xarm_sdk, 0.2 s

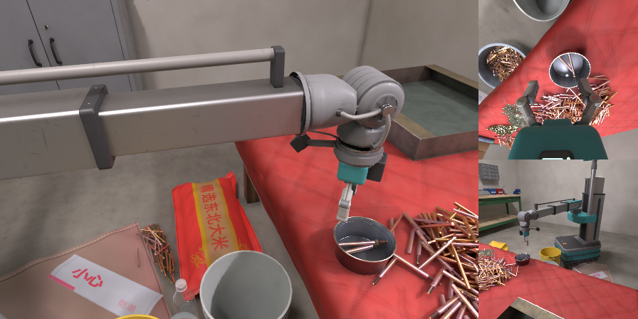R 747 628 142, 0 0 -100, -9 100 0, 61. Camera 816 193 516, -45 69 -56, 85 53 -3
arm.set_servo_cartesian([746.6, 628.4, 141.8, 180.0, 0.1, -174.8])
arm.set_gripper_position(735)

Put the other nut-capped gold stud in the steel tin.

arm.set_servo_cartesian([721.8, 606.5, 141.4, 180.1, 0.1, -174.8])
arm.set_gripper_position(846)
